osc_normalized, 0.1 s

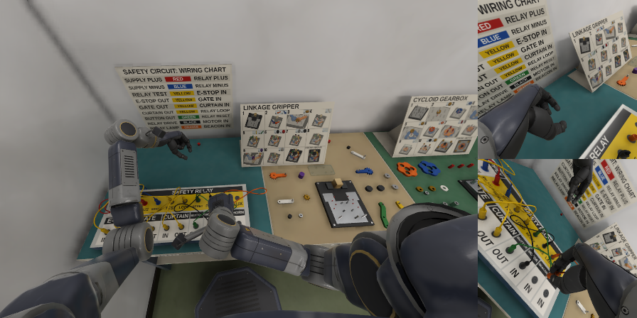R 330 -1 130, 4 -17 -99, 99 11 2, 2, tips 15 38 124, 24 53 125, 6 59 126, -10 43 56, -22 41 51. L 584 103 183, -20 -38 -90, -89 46 0, 12, tips 15 -28 125, 15 -66 125, 7 -44 74, -10 -40 66, -21 -40 60. Base. Head -11 52. Camera 108 -14 708, 61 -12 -78, -19 -98 0

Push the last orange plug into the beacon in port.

[-0.016, 0.004, -0.062, -0.014, 0.007, 0.020, 1.00, 0.000, -0.006, 0.000, 0.001, 0.009, 0.002, 0.000, 0.000, 0.000, 0.000, 0.000, 0.000, 0.000, 0.000, 0.000, 0.000, 0.000, 0.000, 0.000, 0.000, 0.000, 0.76, 0.000, 0.000, 0.000, 0.000, 0.000, 0.000, 0.000, 0.000, 0.000, 0.000, 0.000, 0.000, 0.000, 0.000, 0.000, 0.000, 0.000, 0.000, 0.000, 0.000]
